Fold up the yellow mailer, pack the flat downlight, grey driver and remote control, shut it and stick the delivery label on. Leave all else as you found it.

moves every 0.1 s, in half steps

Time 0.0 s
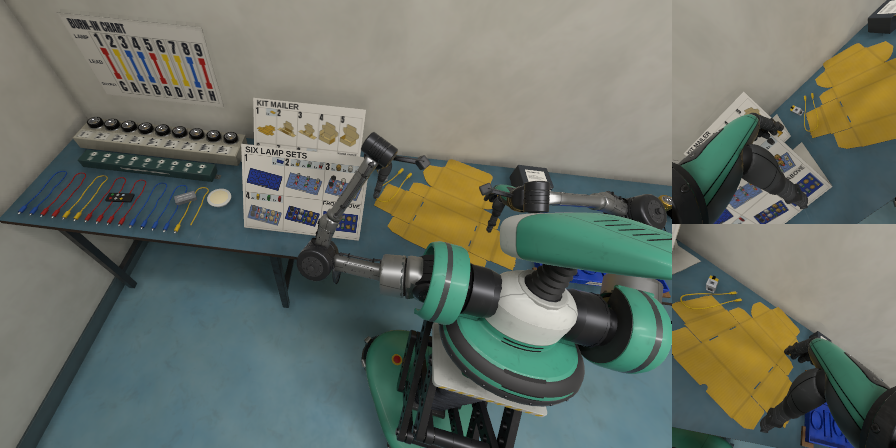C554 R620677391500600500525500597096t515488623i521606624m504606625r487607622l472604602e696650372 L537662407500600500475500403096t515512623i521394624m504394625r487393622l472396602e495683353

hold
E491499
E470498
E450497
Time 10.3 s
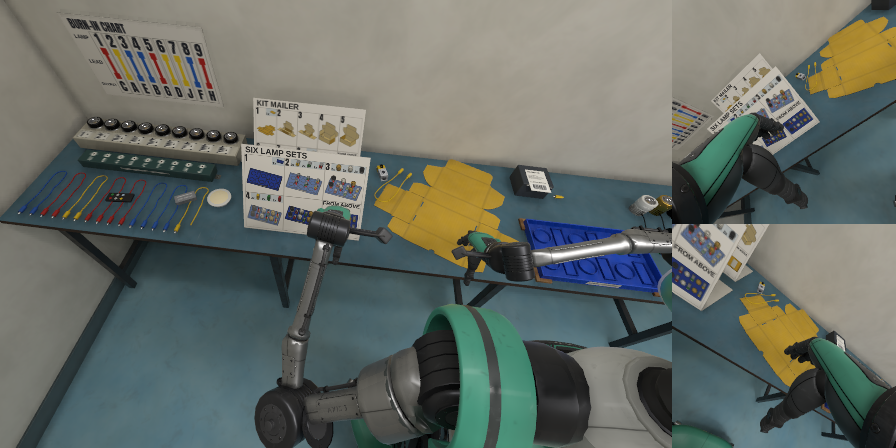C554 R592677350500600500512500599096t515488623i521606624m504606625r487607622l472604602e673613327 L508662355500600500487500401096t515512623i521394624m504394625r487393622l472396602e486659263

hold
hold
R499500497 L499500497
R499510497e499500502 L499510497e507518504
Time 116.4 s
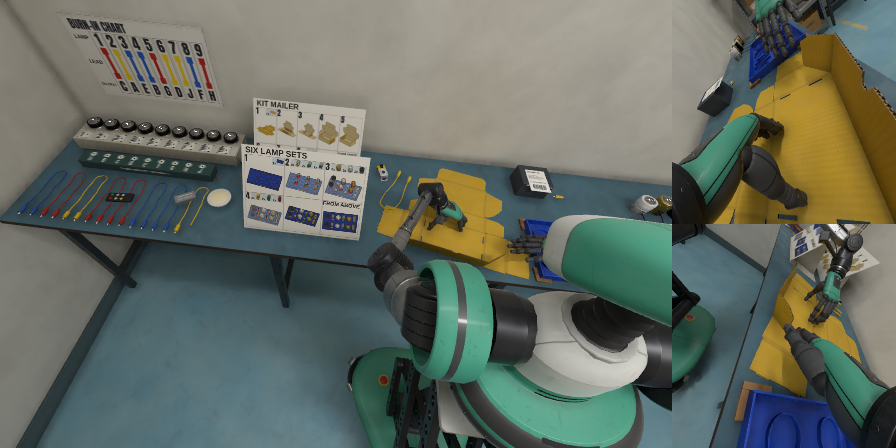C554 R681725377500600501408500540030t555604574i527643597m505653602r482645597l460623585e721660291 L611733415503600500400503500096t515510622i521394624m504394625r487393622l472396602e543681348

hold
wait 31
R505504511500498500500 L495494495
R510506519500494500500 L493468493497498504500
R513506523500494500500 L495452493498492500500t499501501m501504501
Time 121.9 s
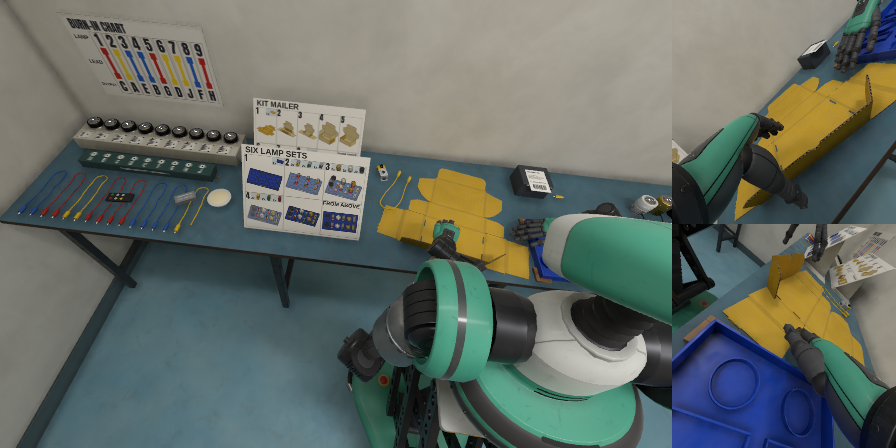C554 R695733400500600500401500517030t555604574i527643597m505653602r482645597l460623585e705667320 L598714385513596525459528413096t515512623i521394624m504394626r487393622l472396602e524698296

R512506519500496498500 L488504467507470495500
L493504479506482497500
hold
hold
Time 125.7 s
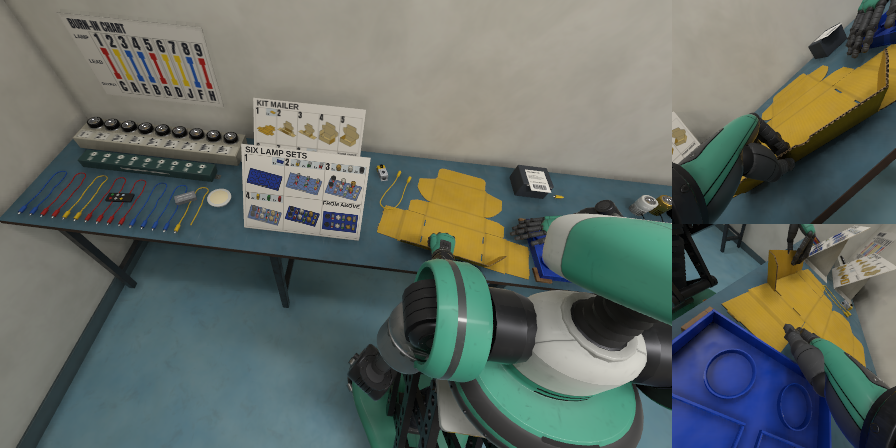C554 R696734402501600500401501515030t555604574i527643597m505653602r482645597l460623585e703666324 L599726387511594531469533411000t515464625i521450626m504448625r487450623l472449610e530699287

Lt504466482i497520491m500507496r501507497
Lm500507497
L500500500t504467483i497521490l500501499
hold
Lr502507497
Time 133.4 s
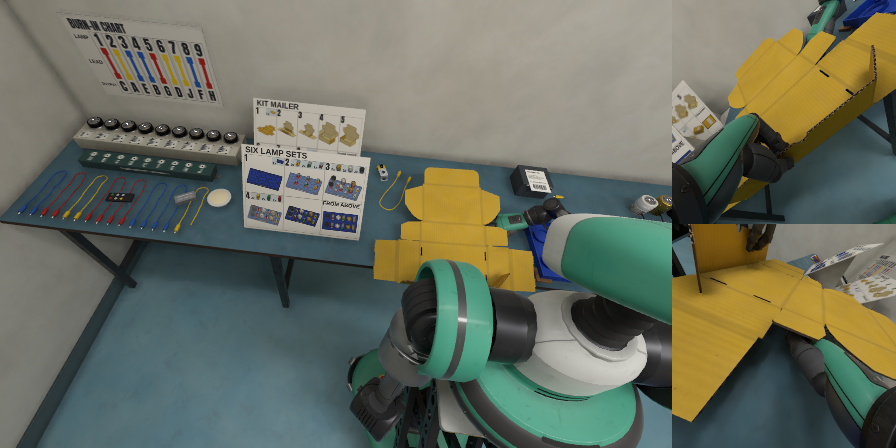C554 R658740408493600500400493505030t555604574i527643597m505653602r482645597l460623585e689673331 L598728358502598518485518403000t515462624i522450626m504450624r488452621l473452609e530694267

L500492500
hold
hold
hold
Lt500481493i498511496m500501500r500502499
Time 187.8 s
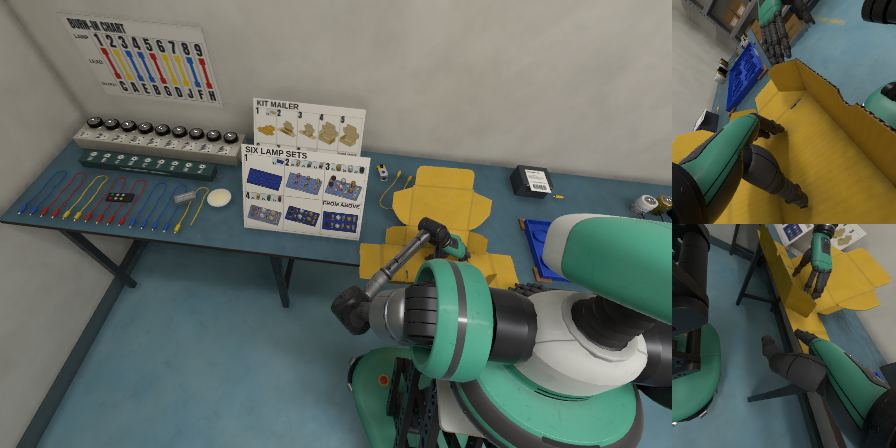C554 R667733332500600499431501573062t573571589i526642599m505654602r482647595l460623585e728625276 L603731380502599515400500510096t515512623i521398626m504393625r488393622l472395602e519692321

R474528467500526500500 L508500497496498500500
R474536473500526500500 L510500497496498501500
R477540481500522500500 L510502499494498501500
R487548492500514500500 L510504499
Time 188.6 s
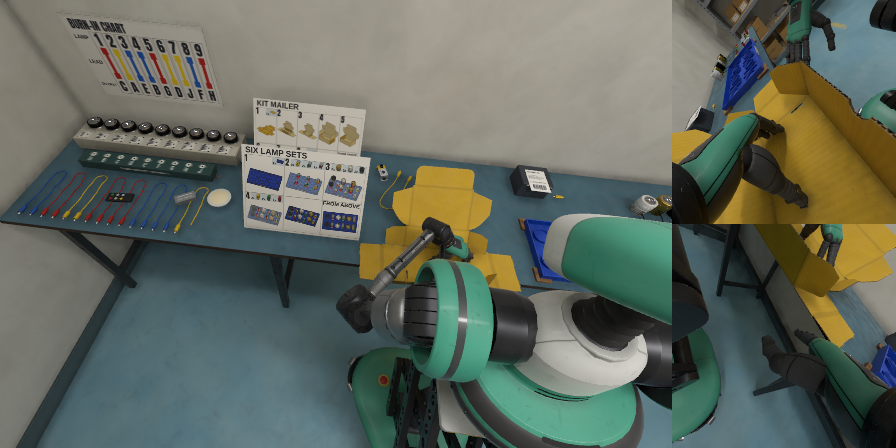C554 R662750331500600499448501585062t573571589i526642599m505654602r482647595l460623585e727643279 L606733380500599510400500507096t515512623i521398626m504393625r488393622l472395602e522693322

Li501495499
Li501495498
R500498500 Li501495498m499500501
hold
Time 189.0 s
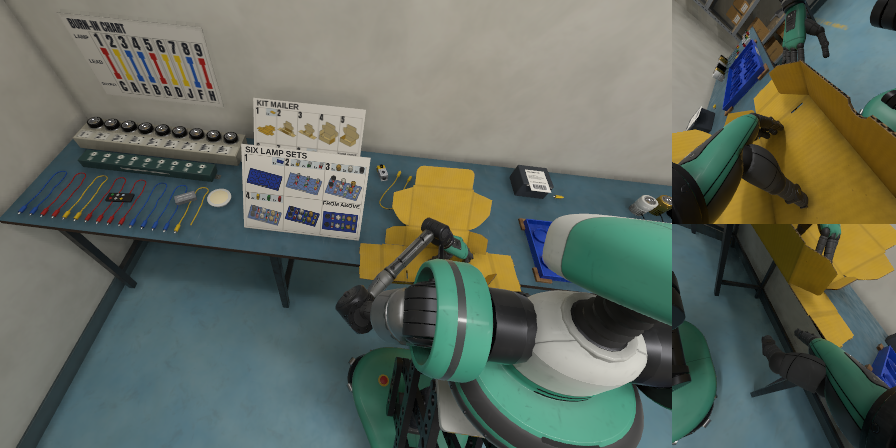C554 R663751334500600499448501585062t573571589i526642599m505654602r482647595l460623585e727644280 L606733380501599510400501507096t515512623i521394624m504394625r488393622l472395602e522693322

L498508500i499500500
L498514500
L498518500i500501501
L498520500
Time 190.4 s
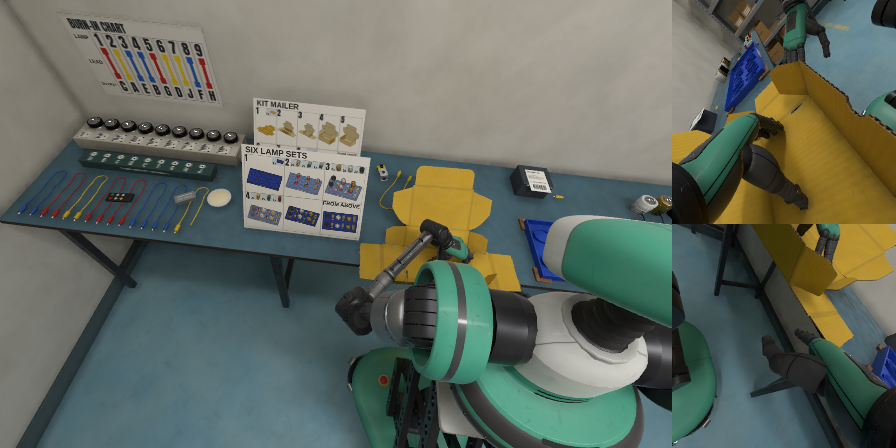C554 R663751334500600499448501585062t573571589i526642599m505654602r482647595l460623585e727644280 L607734379504599511400503508096t515513623i521394624m504395625r488393622l472395602e522693322

Lt500497501
hold
L498526500m498497501
R500494504
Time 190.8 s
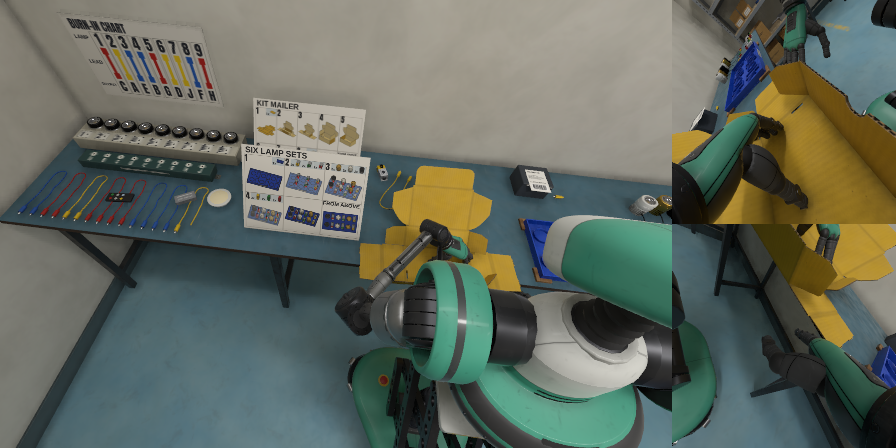C554 R662751334500600499448501585062t573571589i526642599m505654602r482647595l460623585e727644280 L606733379504599511400503508096t515513623i521394624m504394625r488393622l472395602e522693321

R499482504
R498474502 Lt500497501
R498472502 Lm498496501
R500474504500500500500
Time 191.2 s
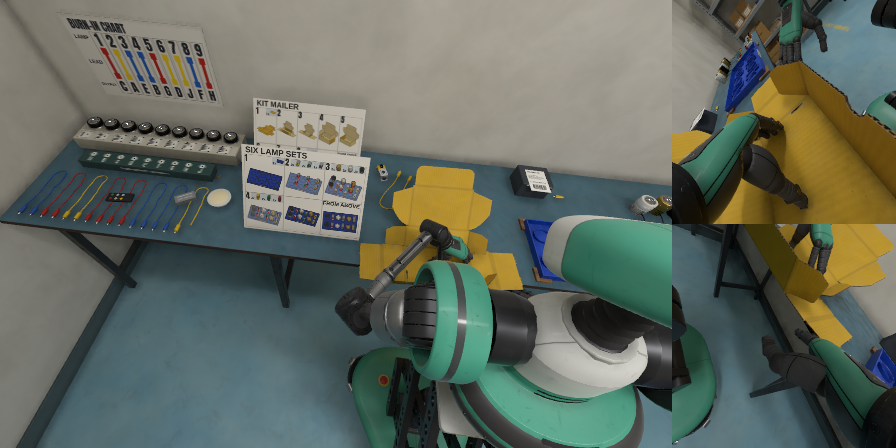C554 R662745334500600500448500585062t573571589i526643598m505654602r482647595l460623585e728641279 L606733379504599511400503508096t515513623i521394624m504394625r488393622l472395602e522693321

R500474504
R505474507500496500500
R509472511500488500500
R516474516500484500500
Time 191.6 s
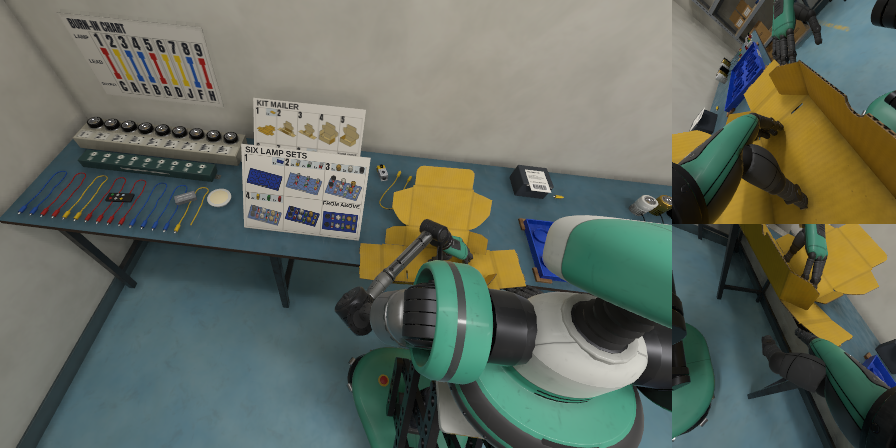C554 R663740335501600500445500583062t573571589i526643598m506654602r482647596l460623585e728636278 L606733379504599511400503508096t515513623i521394624m504394626r488393622l472395602e522693321

R516474518500484500500
R519476524498482500500 Lm499495500
R524480529498480500500
R527482539500478500500
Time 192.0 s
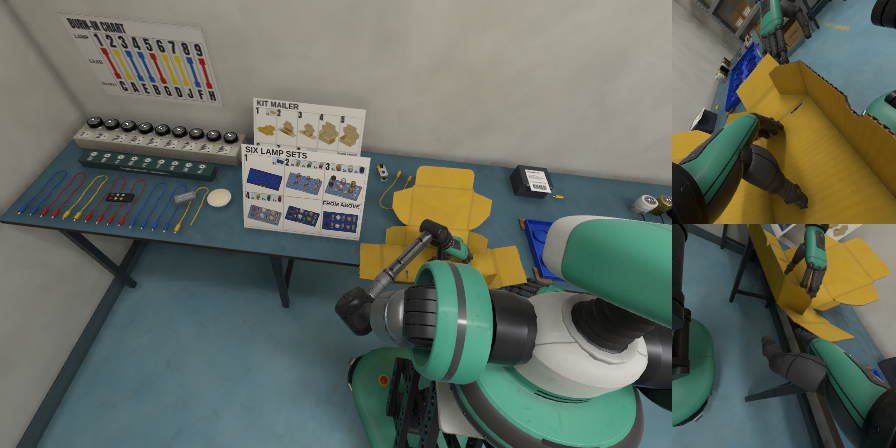C554 R668735340501600499432501574062t573571589i526643598m506653603r482647595l460623585e728632277 L606733379504599511400503508096t515512623i521394624m504394625r488393622l472395602e522693321

R528484543500478502500 Lt501497501
R526484543500476502500
R527482541500476502500
R525480539500474500500
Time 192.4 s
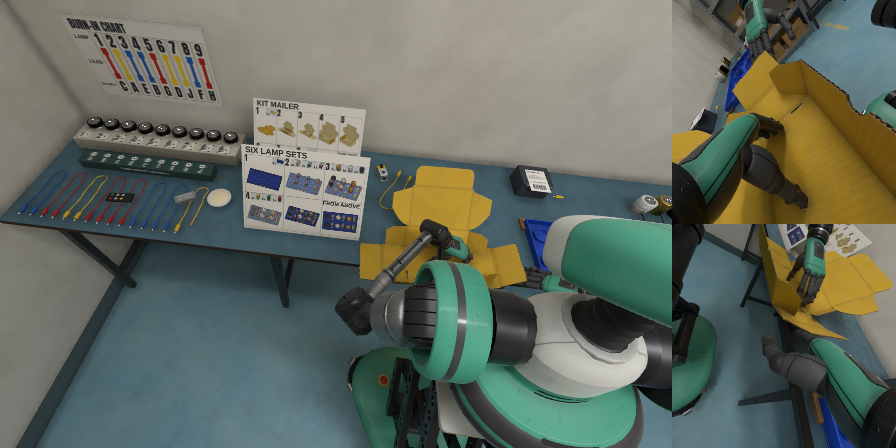C554 R673731348501600500421501561062t573571589i526642599m505654602r482647595l460623585e729632278 L606733380504599511400503508096t515512623i521394624m504394625r488393622l472395602e522693321

R517478540500474500500i500501498
R507476539498474502500
R503474540498474502500
R503474540500472500500
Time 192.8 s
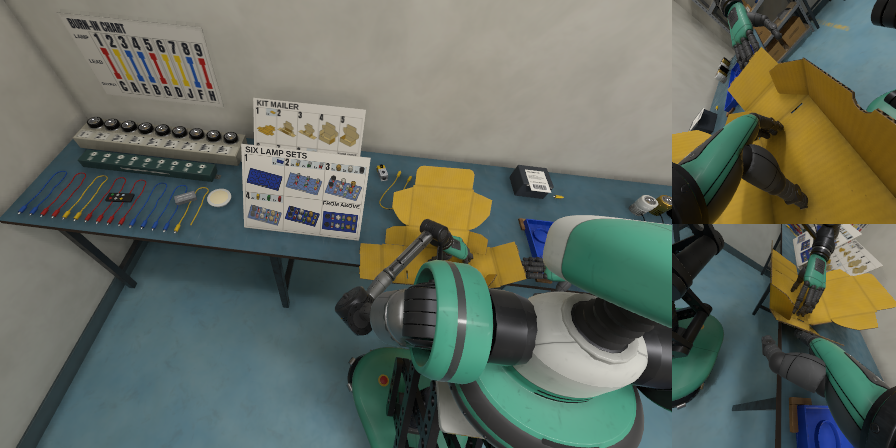C554 R675726355500600500411500546061t573571589i526641600m505653603r482647595l460623585e728636282 L606733380504599511400503508096t515512623i521394624m504394625r488393622l472395602e522693322

R503474540500472500500
R501476538500476500500
R494476535500480500500
R490476530500482500500e496512529
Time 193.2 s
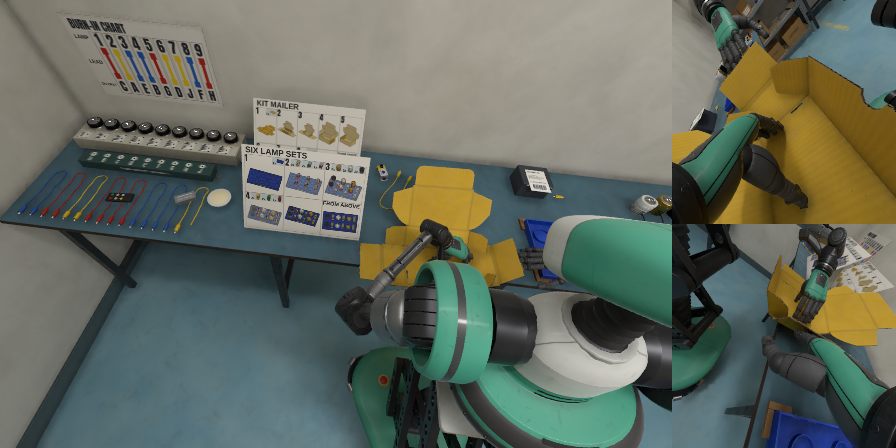C554 R674721362501600500404501529061t573571589i526641600m506652604r482647595l460623585e728641287 L606733380504599511400503508096t515512623i521394624m504394625r488393622l472395602e522693321

R485476526498482500500 Lm499495500
R485476526498484500500
R485476526500484502500 Lt501497501
R485476524500486502500 Lm499495501
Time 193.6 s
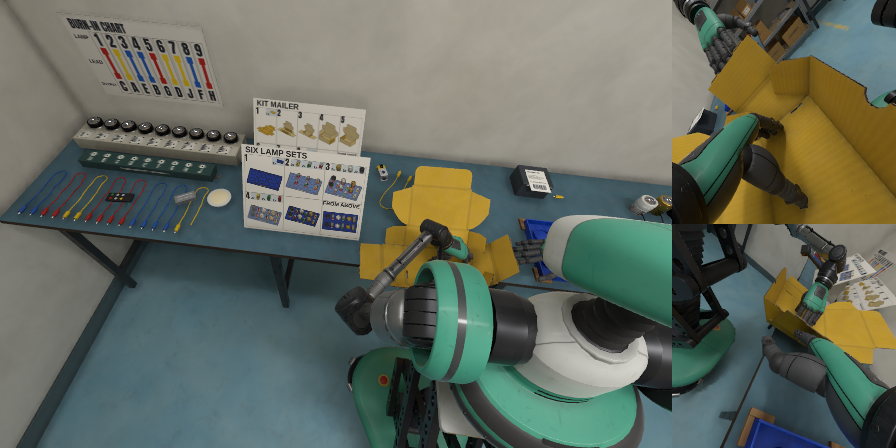C554 R671715367500600500401500515061t573571589i526641600m506652604r482647595l460623585e726643293 L606733380503599511400503508096t515512623i521394624m504394625r488393622l472395602e522693322

R480480519500490500500
R475484513
R473486511500496500500
R473488511
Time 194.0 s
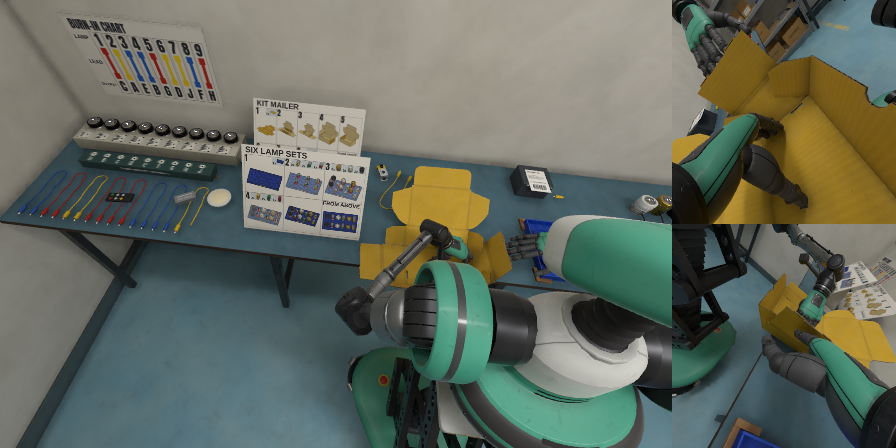C554 R665711370501600501401501511061t573571589i526641600m506652604r482647595l460623585e725645297 L606733380504599511400503508096t515512623i521394624m504394625r488393622l472395602e522693321

R475488511
R473486511498498502500
R473490511
R471494508
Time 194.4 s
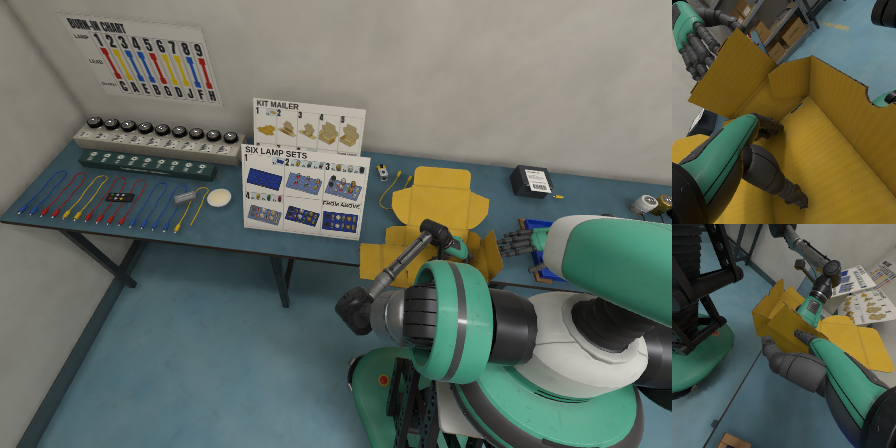C554 R660708371500600500400500510061t573571589i526641600m506652604r482647595l460623585e724647301 L606733380504599511400503508096t515512623i521394624m504394625r488393622l472395602e522693321

R470496506500500500500
R470496506
R470496506
R476496505
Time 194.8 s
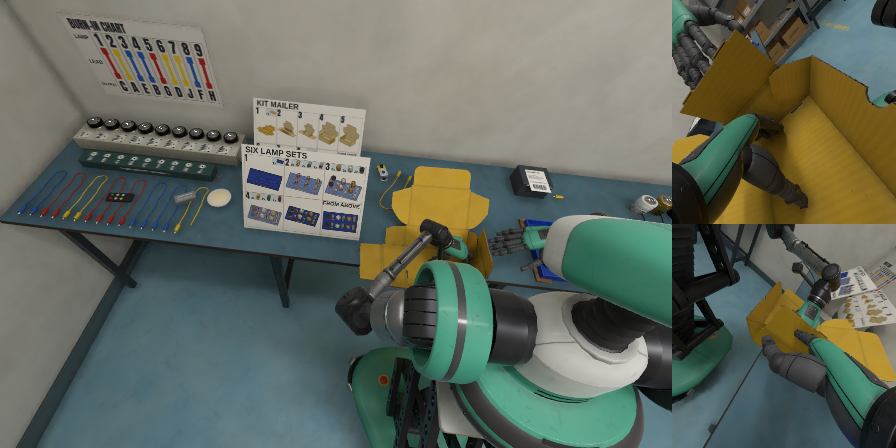C554 R653707372501600500400501510061t573571589i526641600m505652604r482647595l460623585e723649303 L606733380504599511400503508096t515512623i521394624m504394625r488393622l472395602e522693321

R486498504
Lm498494500
hold
hold
R528508500
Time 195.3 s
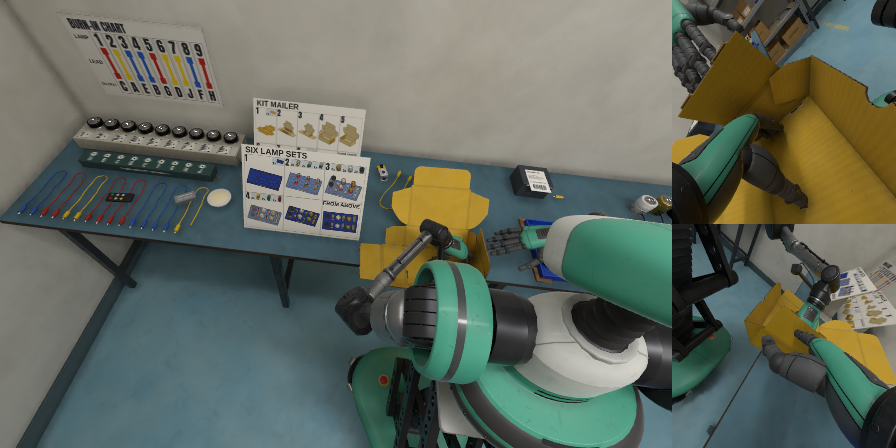C554 R652707372500600500400500510061t573571589i526641600m505652604r482647595l460623585e722649304 L606733380504599511400503508096t515512623i521394624m504394625r488393622l472395602e522693321

R556514497 Lt500496501
R570520495
R568522495 L498522500
R562528496 L498508500
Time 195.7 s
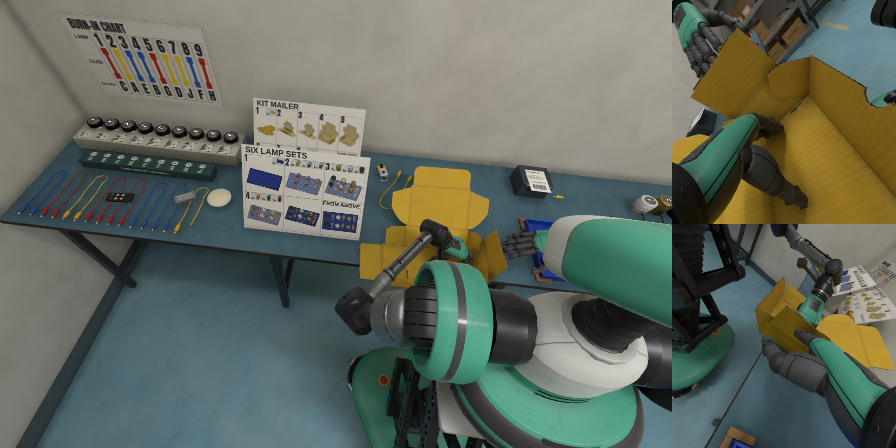C554 R665710370500600501400500510061t573571589i526641600m505654602r482647595l460623585e725646298 L606733379503599511400502508096t515512623i521394624m504393625r488393622l472395602e522693322

R554534497 L492492501m499495500
R548536498 L470488504497498504500t501497501m500497500
R544534496 L444488507496496502500t501500500m501503500
R528520495 L428494505496496501500t500503499m501505500
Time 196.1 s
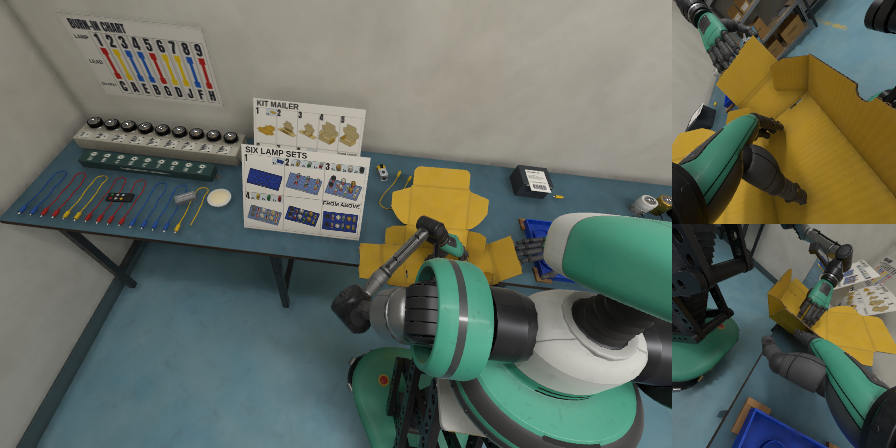C554 R675718370500600500400500510061t573571589i526641600m505654602r482647595l460623585e726646295 L600732380501600509400500506096t515508624i521394624m503389625r488393622l472395602e518691321

Re502492500 L426498505496496501500t500504499
R500500500 L424500506496496501500
L430502507496496502500
L456506506
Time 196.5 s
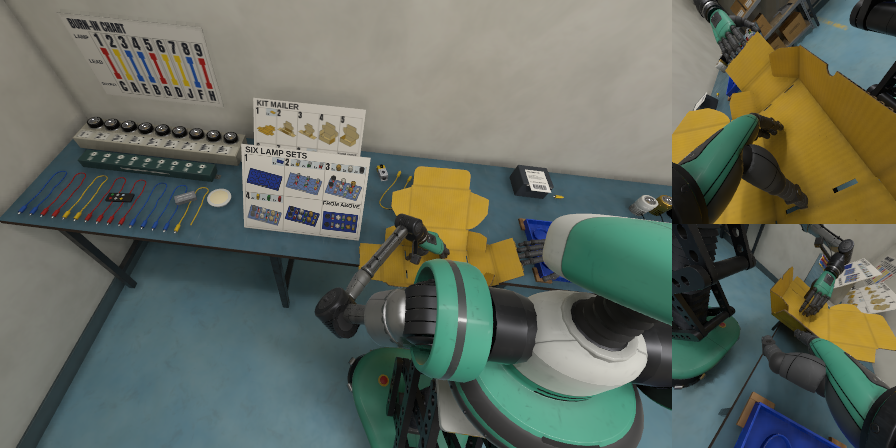C554 R677718369500600500400500510061t573571589i526641600m505654602r482647595l460623585e726645295 L584731381500600507400500503096t515512623i521394624m504393625r488393622l472395602e508688318

L484514500498500500500
hold
L502504500
Lm501500500
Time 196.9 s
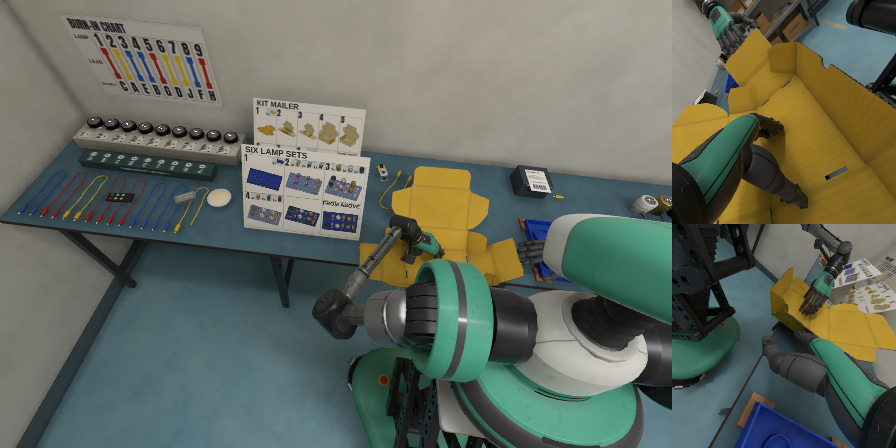C554 R677718369500600500400500510061t573571589i526641600m505654602r482647595l460623585e726645295 L582733381501600506400500503096t515512623i521394624m504394625r488393622l472395602e508687317

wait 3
R500498498
hold
R498498498
hold
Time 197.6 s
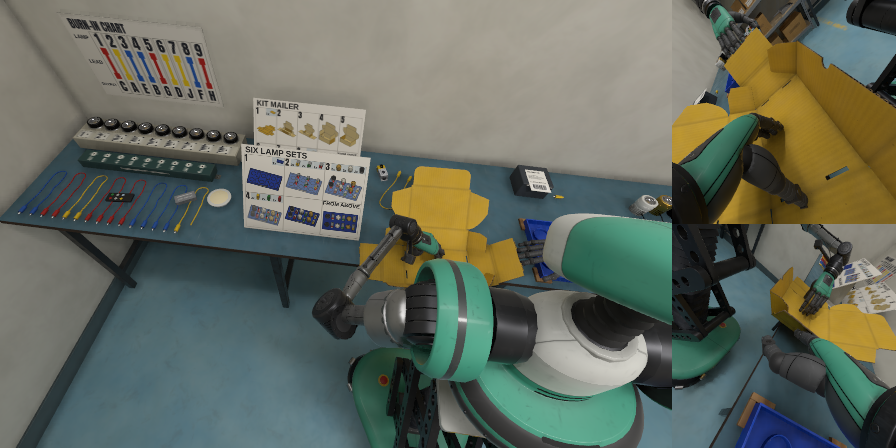C554 R676718369500600500400500510061t573571589i526641600m505653602r482647595l460623585e726645295 L583733382501600506400501503096t515512623i521394624m504394625r488393622l472395602e508687317

R500500500
hold
L500506500
L500510500
L500514498
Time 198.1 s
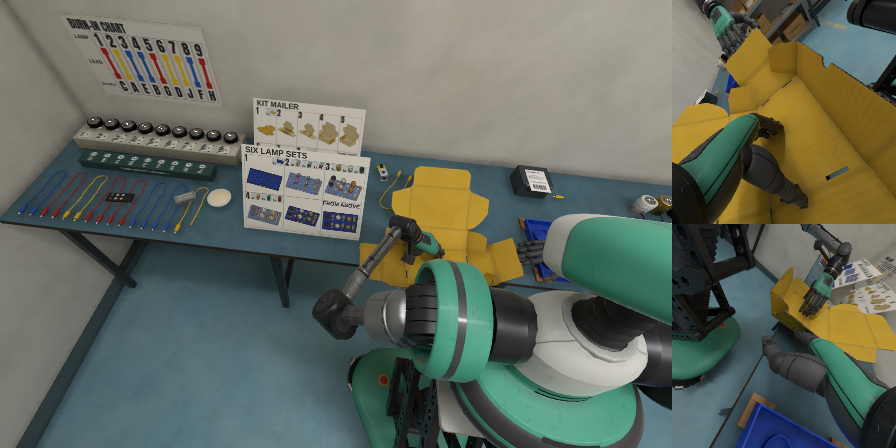C554 R676718369500600500400500510062t573571589i526641600m505654602r482647595l460623585e726645295 L583733382502600506400501503096t515512623i521394624m504394625r488393622l472395602e508688317

R500500500 L500518498
hold
L498518498
L498520498m500499502
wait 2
L498522498
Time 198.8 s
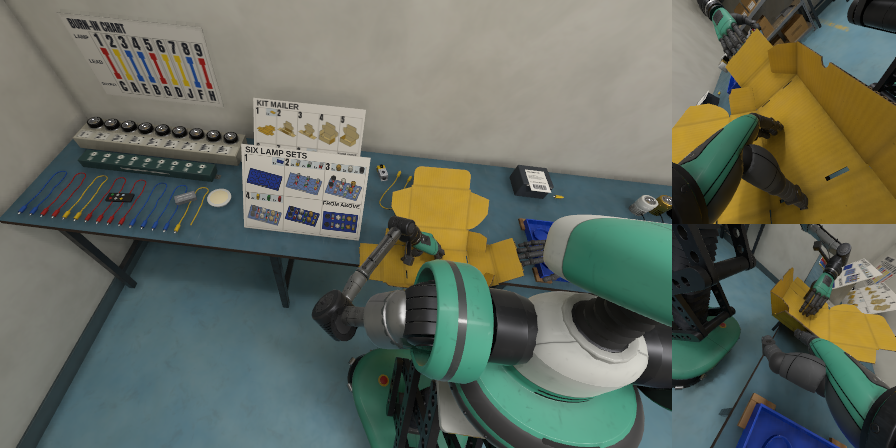C554 R676718369500600500400500510062t573571589i526642600m505653602r482647595l460623585e726645295 L583733382503600507400503503096t515513623i521394624m504394625r488393622l472395602e508688316

Lt500498500m499498501
Lt500498501m499498502
hold
Lm499498502
Lt501498501m499497501
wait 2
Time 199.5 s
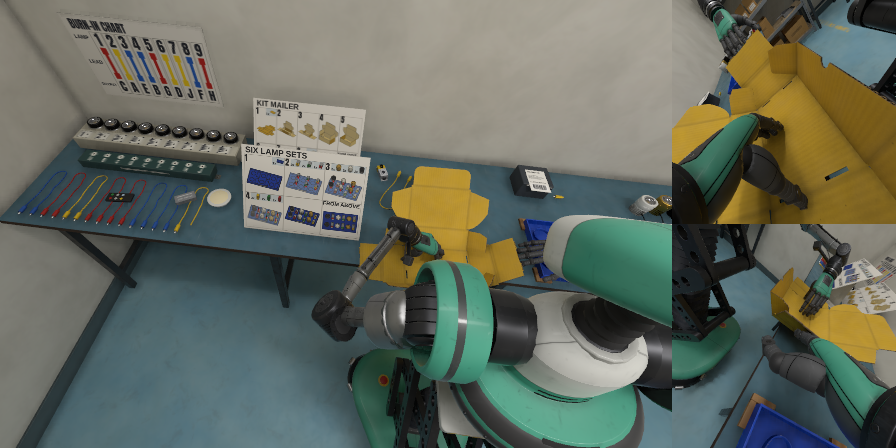C554 R676718369500600500400500510062t573571589i526642600m505653602r482647595l460623585e726645295 L583733382504600507400503503096t515513623i521394624m504394626r488393622l472395602e507688316

R466476504 Lt501498501
R434452506498500502500
R422454508 L498520500
R430470507 Lm500496501
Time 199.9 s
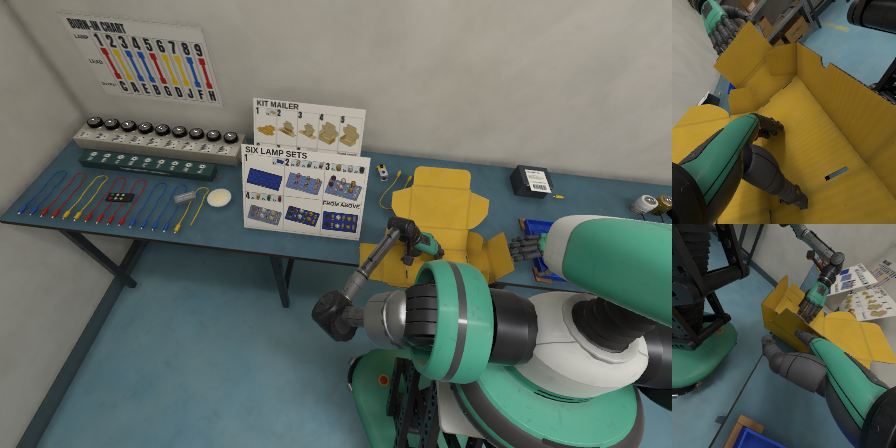C554 R666711369500600500400500510061t573571589i526642599m505653603r482647595l460623585e725645297 L583733382503600507400503503096t515512623i521394624m504394625r488393622l472395602e507688316

R436480506 L500520500
R440484508 Lt501498501
R440492507
R440500507 Lm499496500
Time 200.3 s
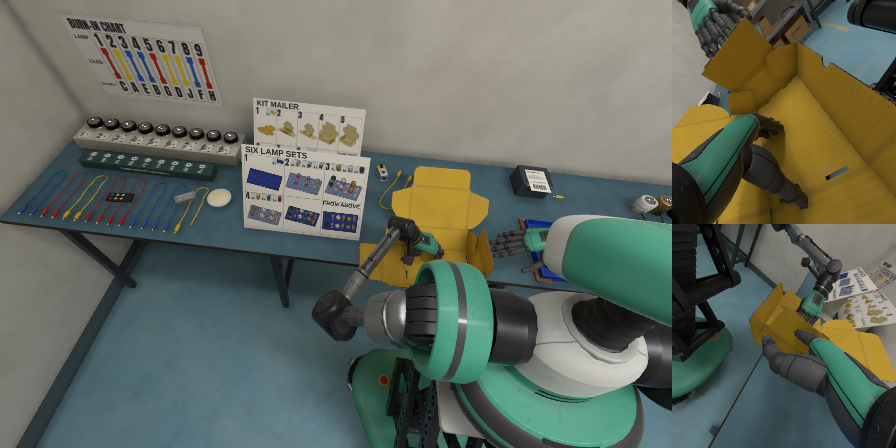C554 R653708370500600499400500510061t573571589i526642599m505653603r482647595l460623585e723649303 L583733382503600507400503503096t515512623i521394624m504394626r488393622l472395602e507688316

R438508506
R440512506e484516530
R444516505
R450518504
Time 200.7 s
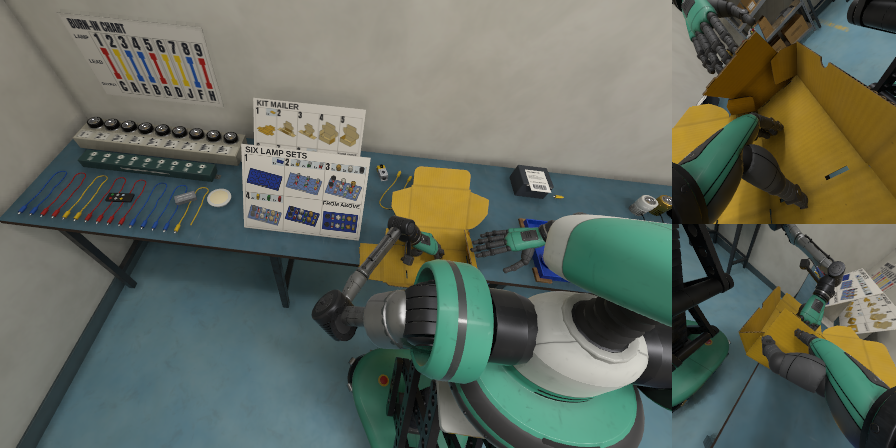C554 R640710371500600500400500510061t573571589i526642599m505652603r482647595l460623585e719653310 L583733382503600507400503503096t515512623i521394624m504394625r488393622l472395602e508687316

R456524504
R462526505
R468528504 Lm498496500
R474526503
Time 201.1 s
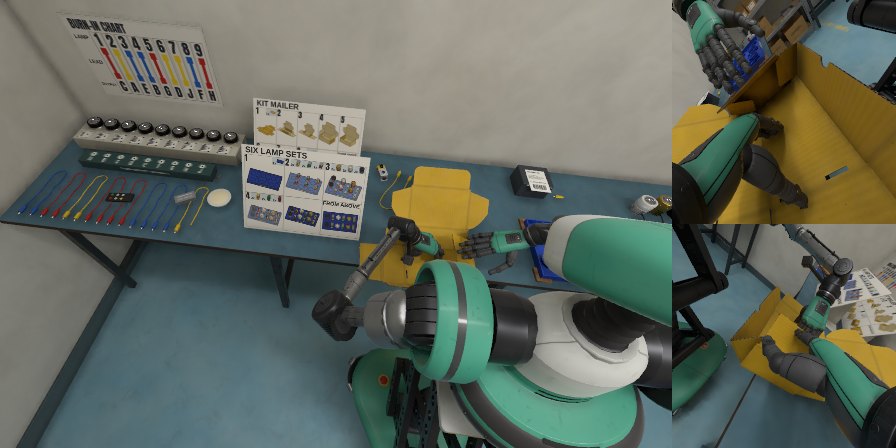C554 R632715371499600499400499510062t573571589i526642599m505654602r482647595l460623585e715657314 L583733382503600507400503503096t515512623i521394624m504394625r488393622l472395602e508688316

R486522502 Lm498496501
R498520502
R504520501
R506520501
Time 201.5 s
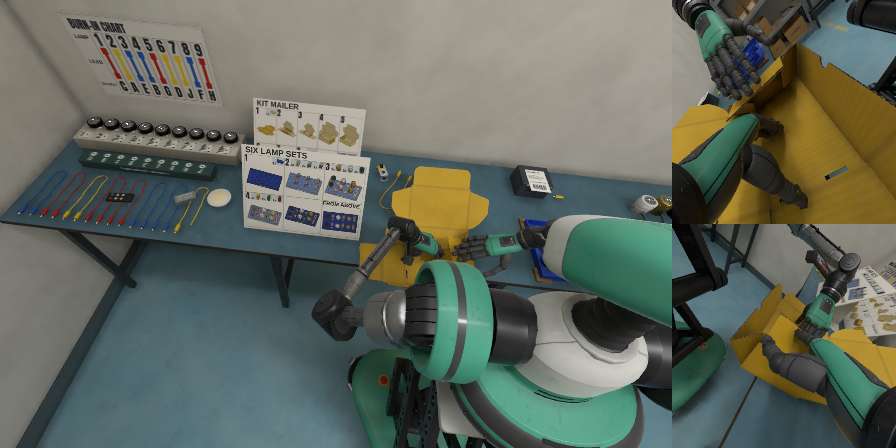C554 R630719371499600500401499510063t573571589i526642599m505656599r482647595l460623585e714659314 L583733382503600507400503503096t515512623i521394624m504394625r488393622l472395602e508688316

R506514501500500498500
R504508501
hold
Lm499496500
R504502503
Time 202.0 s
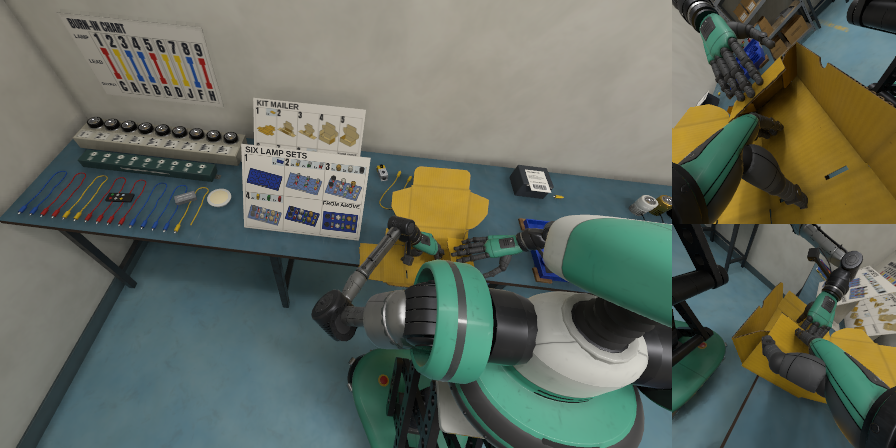C554 R630720371498600500401498510064t573571589i526643598m505657598r482647595l460623585e714659314 L583733382503600507400503503096t515512623i521394624m504394625r488393622l472395602e508688316

R511488505500500496500
R517470504
R519462506500500496500
R521462505500500496500 Lt502498500
